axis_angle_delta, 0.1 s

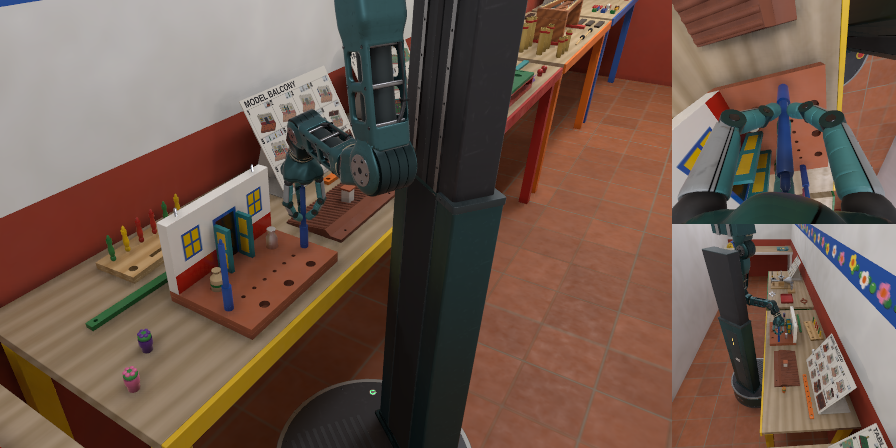R 103 -236 123, 0 2 -100, 11 99 2, 10, tips 0 -13 153, 11 6 153, -12 7 153. Base. Camera 424 821 774, -30 -79 -53, -94 35 0

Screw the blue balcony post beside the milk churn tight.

position: 0.0 0.0 0.0; rotation: 0.00 0.00 -1.00 8.5; gripper: 0.0; thumb: 0.0 0.7 -0.4; index: -0.9 -0.5 -0.6; middle: 1.0 -0.6 -0.7
base: 0.0 0.0 0.0
